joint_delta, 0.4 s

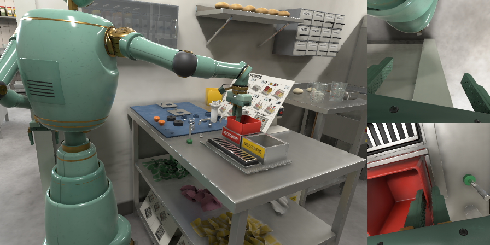R joints 119 116 -116 79 112 -101 42, 173 -722 947, 0 -1 -100, 71 71 -1, 12. L joints -50 -6 7 125 25 -81 45, 70 262 711, 1 2 -100, -53 85 1, 110. Torso joints 368. Base. Camera -906 -783 1271, 91 26 -32, 29 -96 5

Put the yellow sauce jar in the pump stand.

R483501532508514475513500 L500500500500500500500500 B500500500
